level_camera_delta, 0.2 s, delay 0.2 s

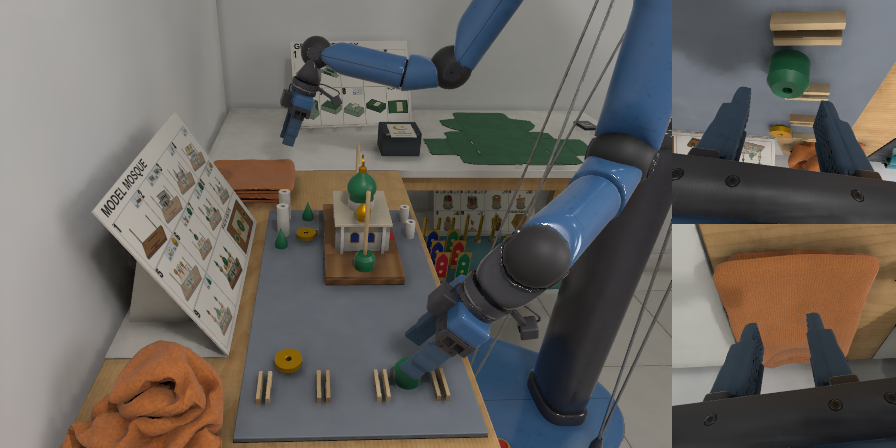R -116 445 1197, -33 94 -7, 21 0 -98, 40. L 124 507 508, -54 83 12, -22 0 -98, 57. Base. Camera 574, 1 51 86, 100 -2 0

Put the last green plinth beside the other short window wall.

R500500500 L500525499 B500500500
